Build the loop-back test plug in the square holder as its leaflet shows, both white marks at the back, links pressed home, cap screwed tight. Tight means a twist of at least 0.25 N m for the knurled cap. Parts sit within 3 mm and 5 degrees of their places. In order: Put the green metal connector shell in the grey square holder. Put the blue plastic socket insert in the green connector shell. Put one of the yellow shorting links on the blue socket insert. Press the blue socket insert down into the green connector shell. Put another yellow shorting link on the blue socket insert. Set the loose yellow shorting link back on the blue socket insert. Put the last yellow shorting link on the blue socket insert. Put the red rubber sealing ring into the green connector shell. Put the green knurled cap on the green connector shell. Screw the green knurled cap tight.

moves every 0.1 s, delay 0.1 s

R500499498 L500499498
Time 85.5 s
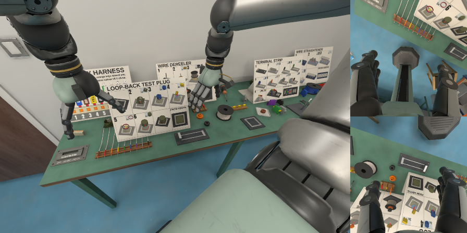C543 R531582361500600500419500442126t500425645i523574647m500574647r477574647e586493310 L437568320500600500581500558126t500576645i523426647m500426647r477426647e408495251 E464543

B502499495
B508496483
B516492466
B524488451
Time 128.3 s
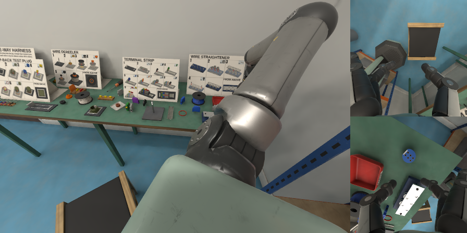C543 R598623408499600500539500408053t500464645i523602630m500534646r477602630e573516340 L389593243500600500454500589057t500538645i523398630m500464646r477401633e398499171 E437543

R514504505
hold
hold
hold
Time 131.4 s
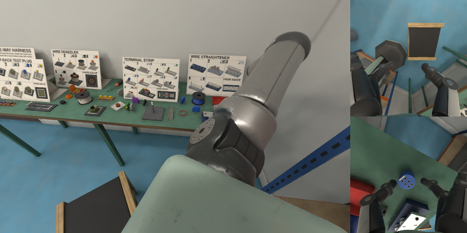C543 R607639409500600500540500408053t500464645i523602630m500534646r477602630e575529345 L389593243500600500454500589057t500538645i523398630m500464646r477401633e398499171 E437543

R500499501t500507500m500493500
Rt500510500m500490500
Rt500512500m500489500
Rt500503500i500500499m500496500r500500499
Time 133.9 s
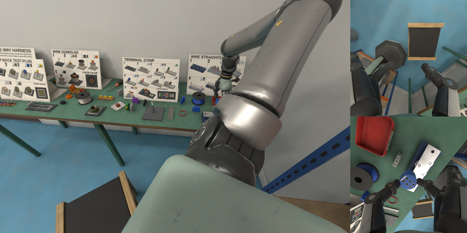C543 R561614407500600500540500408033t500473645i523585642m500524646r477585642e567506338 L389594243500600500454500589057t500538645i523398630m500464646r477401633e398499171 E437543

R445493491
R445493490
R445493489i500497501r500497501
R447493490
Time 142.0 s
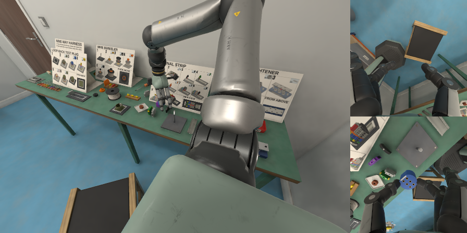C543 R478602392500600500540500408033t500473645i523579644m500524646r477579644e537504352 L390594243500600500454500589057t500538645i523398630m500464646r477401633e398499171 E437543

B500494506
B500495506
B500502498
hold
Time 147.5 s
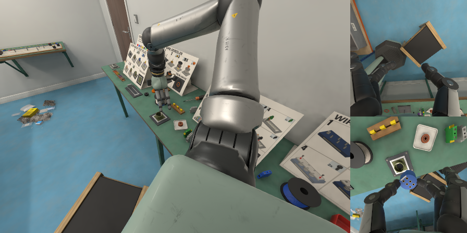C543 R477605393500600499535499406033t500474645i523579644m500524646r477579644e536505353 L390594243500600500454500589057t500538645i523398630m500464646r477401633e398499171 E437543

R485535511500523500500
R486536510501523500500
R489532509501520500500
R495525505501512501500
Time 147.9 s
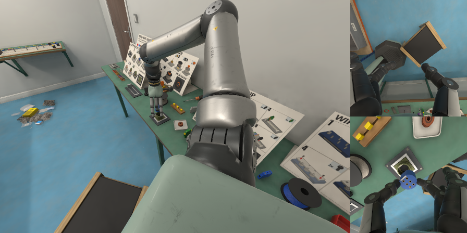C543 R471621398501600499504499400033t500474645i523579644m500524646r477579644e528514360 L390594243500600500454500589057t500538645i523398630m500464646r477401633e398499170 E437543

R499518501500505501500
R500509500
hold
hold
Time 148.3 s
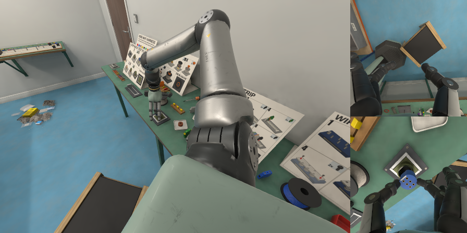C543 R470628400500600499496499400033t500474645i523579644m500524646r477579644e525519362 L390594243500600500454500589057t500538645i523398630m500464646r477401633e398499170 E437543

hold
R505498501501500499500
R508498504501500497500
R505500503504500493500
R500503499507500490500
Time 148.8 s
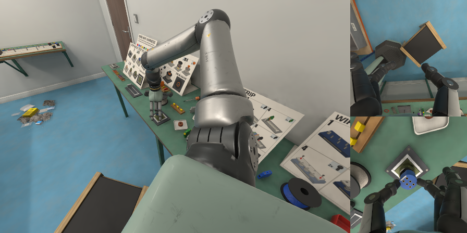C543 R471628401502600500496500400033t500474645i523579644m500524646r477579644e525518362 L390594243500600500454500589057t500538645i523398630m500464646r477401633e398499171 E437543

R497504497506500493500
R499504497
R500502498
R500501498
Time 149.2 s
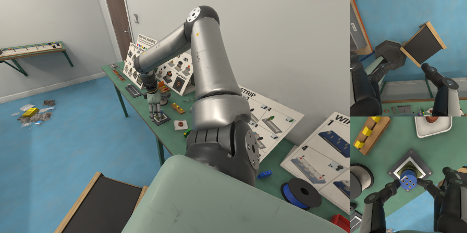C543 R471630401512599507496508400033t500474645i523579644m500524646r477579644e518517362 L390594243500600500454500589057t500538645i523398630m500464646r477401633e399499171 E437543

R499500497
R499499497
R500499498498500503500
R501500499496500505500
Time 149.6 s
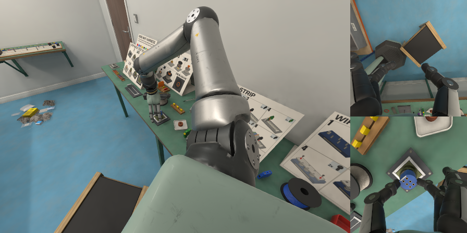C543 R471630400511599507496508400033t500474645i523579644m500524646r477579644e517517362 L390594243500600500454500589057t500538645i523398630m500464646r477401633e398499170 E437543

R503501501495500506500
R504502501496500506500
R503504500497500504500
R502504499
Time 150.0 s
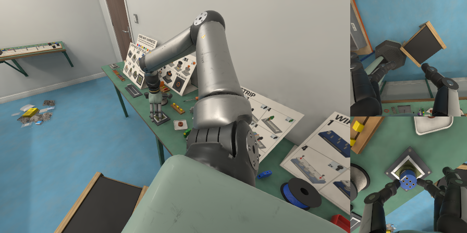C543 R471631401503600501496501400033t500474645i523579644m500524646r477579644e523520363 L390594243500600500454500589057t500538645i523398630m500464646r477401633e398499170 E437543

R501504499
R501504498
hold
hold
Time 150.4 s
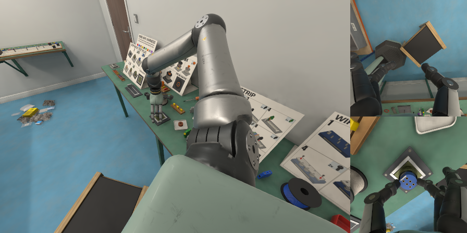C543 R472634401502600499496500400033t500474645i523579644m500524646r477579644e524521364 L390594243500600500454500589057t500538645i523398630m500464646r477401633e398499170 E437543

hold
hold
R500499499t500510497m500485495
Rt500503499m500495499
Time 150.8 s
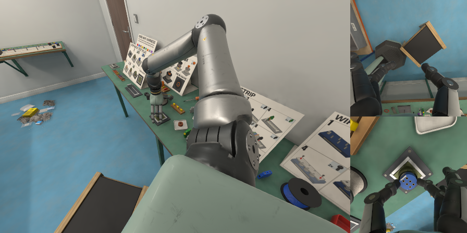C543 R472634401502600499496500400033t500474645i523579644m500524646r477579644e524521364 L390594243500600500454500589057t500538645i523398630m500464646r477401633e398499170 E437543

Rt500499500m500501500
R501496499
R503491499500498500500t500499500
R507486501500495501500t500499500m500501500
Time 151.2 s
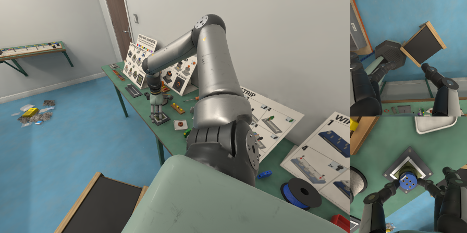C543 R472634401502600499496500400036t500472645i523579644m500526647r477579644e523521364 L390594243500600500454500589057t500538645i523398630m500464646r477401633e398499170 E437543

R519485505501490501500t500497500m500502500
R533488509501485500500t500493500i500508496m500507500r500508496
R545490514500478500500t500494500i500516491r500516491
R551492518500474500500i500516490r500516490
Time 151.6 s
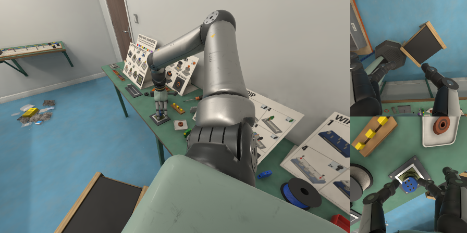C543 R479628403501600500510500401041t500470645i523580644m500528647r477580644e531519362 L390594243500600500454500589057t500538645i523398630m500464646r477401633e398499171 E437543

R551493519500473501500t500498500i500515490r500515490
R546494517500474500500i500510492r500510492
R537497514500479500500r500507495
R527499510500485500500i500502498
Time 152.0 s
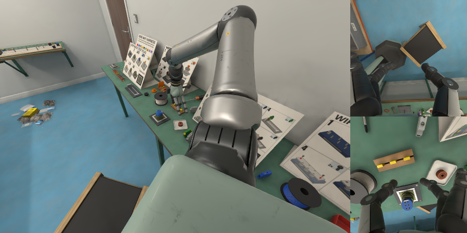C543 R500626412500600500548500412050t500466645i523600632m500533647r477600632e541516358 L390594243500600500454500589057t500538645i523398630m500464646r477401633e398499170 E437543

R516499505500492500500i500504496r500504496
Ri500504496r500503497
R501499499r500503497
Rr500502498
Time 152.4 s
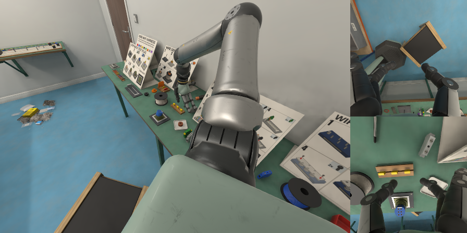C543 R508626415499600500560500420050t500466645i523599633m500533647r477600631e543515357 L390594243500600500454500589057t500538645i523398630m500464646r477401633e398499170 E437543

Rt500502500m500498500
R500502499t500505500m500495500
R499505499t500508500m500491500r500503497
R500510499t500511500m500489500
R500514499t500502500m500497500
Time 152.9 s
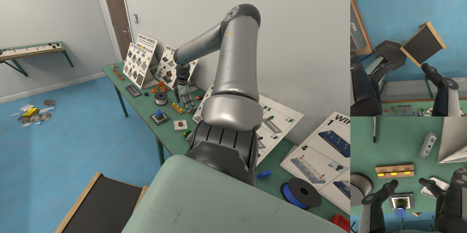C543 R508627415500600500560500420042t500469645i523598633m500529647r477599632e543516358 L390594243500600500454500589057t500538645i523398630m500464646r477401633e398499171 E437543

R500516499t500506499i500503497m500491498r500502498
R500516499t500501500i500505496m500498500r500504497
R501514499t500505500m500496500
R501511499t500501500m500499500
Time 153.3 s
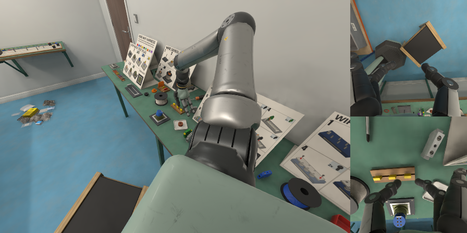C543 R507635415500600499560500420028t500475644i523598634m500520646r477599633e542520360 L390594243500600500454500589057t500538645i523398630m500464646r477401633e398499170 E437543

R500508499t500506498i500501499m500491497r500499500
R500504499t500502500i500502498m500499500r500501499
Rt500503499i500501499m500497499r500500499
Rt500506499i500499500m500492498r500496503
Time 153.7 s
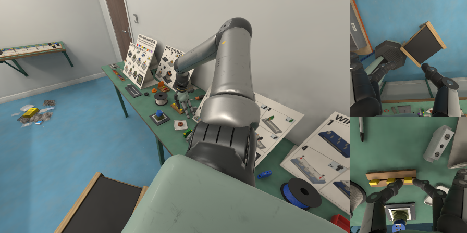C543 R507639415500600500560500420019t500479644i523600632m500516645r477601630e542523361 L390594242500600500454500589057t500538645i523398630m500464646r477401633e398499170 E437543

Rt500498501i500503498m500502501r500501499
Rt500499501i500504496m500504502r500502499
Rt500498501i500503498m500507502
Rt500500501i500503497m500501501
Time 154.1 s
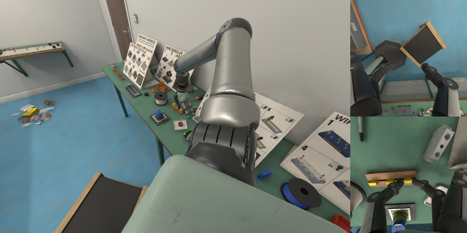C543 R508639415500600500560500420019t500480644i523599632m500516646r477602630e542523361 L390594243500600500454500589057t500538645i523398630m500464646r477401633e398499170 E437543

Rt500504500i500503497m500496500
hold
Rt500505500m500495500
Rt500504500m500496500
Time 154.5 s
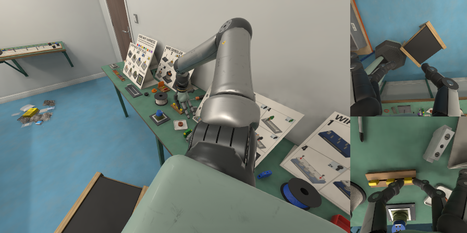C543 R508639415500600500560500420017t500481645i523602630m500516647r477603629e542523361 L390594243500600500454500589057t500538645i523398630m500464646r477401633e398499170 E437543

Rt500503499i500499501m500495498
Rt500506497i500495504m500489495r500497503
Rt500509496i500494505m500484493r500493506
Ri500494505r500492506
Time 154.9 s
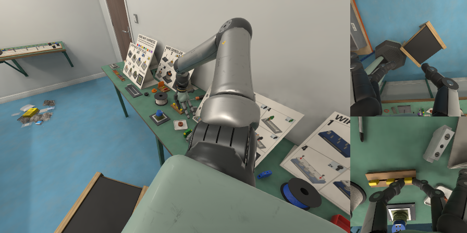C543 R508639415500600500560500420014t500483645i523600631m500514646r477601630e542523361 L390594243500600500454500589057t500538645i523398630m500464646r477401633e398499170 E437543

Rt500510496i500494505m500485494r500493506
Ri500494505r500494505
Ri500493505r500493504
Ri500493504
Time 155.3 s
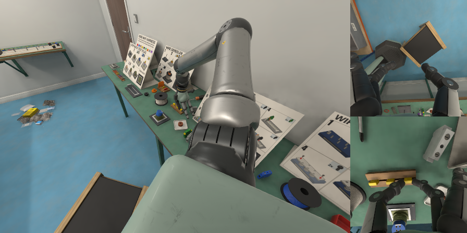C543 R508639415500600500560500420013t500483644i523593637m500514646r477593637e542523361 L390594243500600500454500589057t500538645i523398630m500464646r477401633e398499170 E437543

R500497499i500494504r500497502
R500490499i500493504
R499482498i500493504
R494480495i500496502
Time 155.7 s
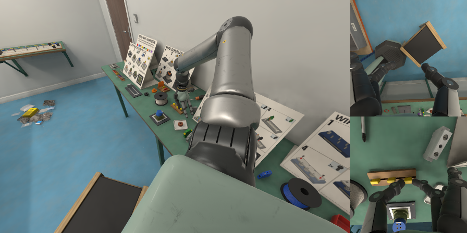C543 R507637415500600500560500420013t500483644i523585642m500514646r477586642e542522361 L390594242500600500454500589057t500538645i523398630m500464646r477401633e398499170 E437543

R486483491i500497501
R473485487500499499500i500497501
R463486484499499499500
R457486481i500497501
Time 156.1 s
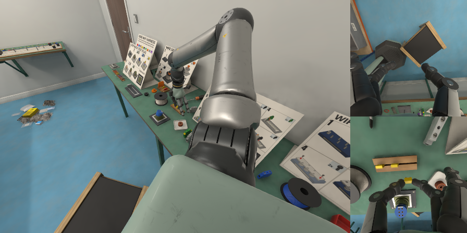C543 R498630411500600500560500420013t500483644i523580644m500514646r477586642e540518360 L390594243500600500454500589057t500538645i523398630m500464646r477401633e398499171 E437543

R457486482
R457488481499500500500
R458490482
R465494484
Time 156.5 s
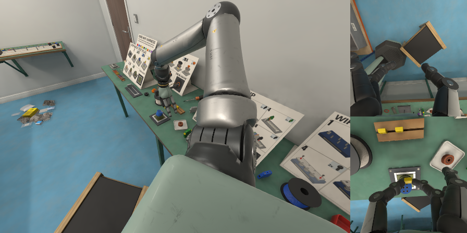C543 R479625404501600498560498420013t500483644i523578645m500514646r477586642e530515360 L390594243500600500454500589057t500538645i523398630m500464646r477401633e398499171 E437543

R473498487
R485506491500500500500
R494512495
R499509498
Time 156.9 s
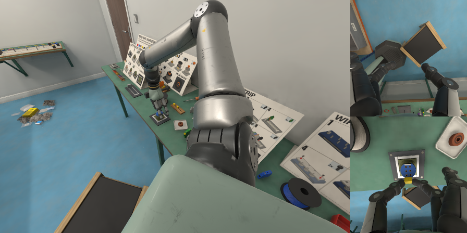C543 R469626400501600498560498420013t500484644i523578645m500514646r477586642e522514361 L390594243500600500454500589057t500538645i523398630m500464646r477401633e398499171 E437543

R501505500
R501501500
hold
hold
hold
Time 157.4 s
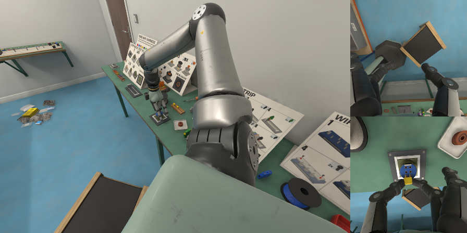C543 R469628400501600498560498420011t500484644i523578645m500513646r477587642e521515361 L390594243500600500454500589057t500538645i523398630m500464646r477401633e398499171 E437543

R502499499500501501500
hold
hold
hold
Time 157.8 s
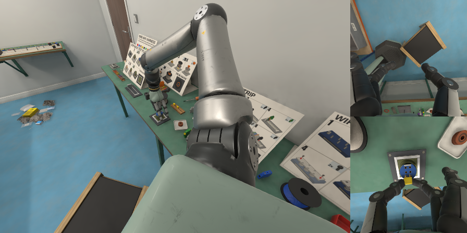C543 R469628400500600498559498420011t500484644i523578645m500513646r477587642e522515361 L390594243500600500454500589057t500538645i523398630m500464646r477401633e398499171 E437543

R501503498500500499500
R500505497
R500506498
R500504499500499500500
